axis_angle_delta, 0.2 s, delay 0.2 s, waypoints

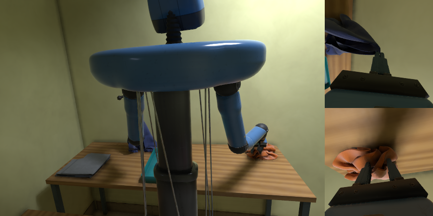R 544 -472 47, 43 0 -90, 0 100 0, 45. L 577 391 408, 80 13 -58, 58 1 81, 1. Base. Camera -842 -113 746, 95 20 -25, 19 -98 -7

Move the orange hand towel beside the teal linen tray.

right position: 0.0 0.0 0.0; rotation: 0.46 -0.89 0.01 0.1; gripper: 2.5
left position: 0.0 0.0 0.1; rotation: -0.23 0.24 0.94 0.3; gripper: 0.0
base: 0.0 0.0 0.0
